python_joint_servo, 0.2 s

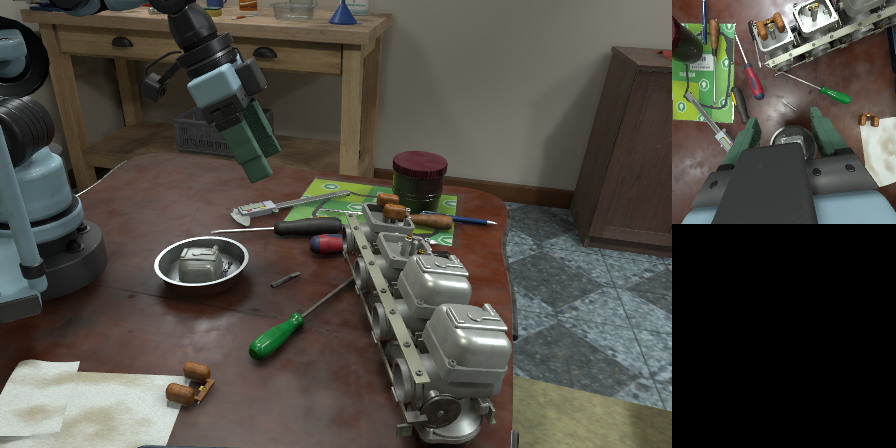R joints 32 -28 102 -1 64 1, 269 -173 185, 36 -24 -90, -54 -84 1, 71. Camera 26 -741 424, 47 74 -48, 85 -52 3
arm.servo_j([0.564, -0.487, 1.782, -0.012, 1.124, 0.012])
arm.gripper.move(0.071)

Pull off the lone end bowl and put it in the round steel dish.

finish()
